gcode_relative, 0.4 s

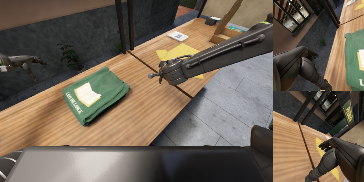R 483 -130 1019, 25 -3 -97, 96 -10 25, 81, tips 12 -10 103, 18 89 104, 3 90 106, -11 90 102, -24 87 86. L 463 486 1057, 14 -2 -99, -99 7 -14, 81, tips 13 11 103, 18 -89 104, 3 -90 105, -11 -90 102, -23 -85 87. Base. Head 0 56. Camera 124 2 1384, 56 0 -83, 0 -100 0

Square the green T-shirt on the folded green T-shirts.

T1 G91 G1 X-2.8 Y-9.2 Z-0.2 A0.0 B-0.6 C1.1 S80.6
T2 G91 G1 X-8.1 Y10.1 Z0.4 A-0.1 B-0.3 C1.4 S80.6
